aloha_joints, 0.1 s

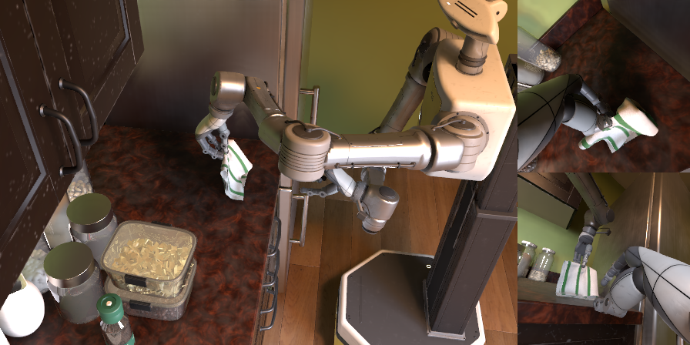R joints 23 -5 -80 92 -81 -102 98, 448 125 962, 90 -4 -43, 38 -37 85, 15, tips 15 29 134, 16 73 136, 7 47 80, -11 43 71. L joints 93 47 -86 97 85 -74 70, 684 104 1038, -37 0 -93, -93 1 37, 0, tips 17 -44 134, 27 -57 136, 4 -54 135, -11 -51 131. Torso joints 732. Camera 415 1296 2099, 10 -72 -69, -99 -14 1
[1.620, 0.823, -1.496, 1.689, 1.487, -1.286, 1.219, 0.00, 0.017, -0.044, 0.134, 0.027, -0.057, 0.136, 0.004, -0.054, 0.135, -0.011, -0.051, 0.131, 0.394, -0.089, -1.396, 1.598, -1.421, -1.787, 1.709, 0.14, 0.015, 0.029, 0.134, 0.016, 0.073, 0.136, 0.007, 0.047, 0.080, -0.011, 0.043, 0.071, 0.732]

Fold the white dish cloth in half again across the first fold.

[1.606, 0.800, -1.498, 1.638, 1.492, -1.278, 1.187, 0.00, 0.023, -0.089, 0.107, 0.018, -0.030, 0.122, 0.005, -0.041, 0.128, -0.011, -0.051, 0.131, 0.394, -0.088, -1.396, 1.597, -1.420, -1.787, 1.710, 0.15, 0.015, 0.029, 0.134, 0.016, 0.073, 0.136, 0.007, 0.046, 0.080, -0.011, 0.043, 0.071, 0.732]
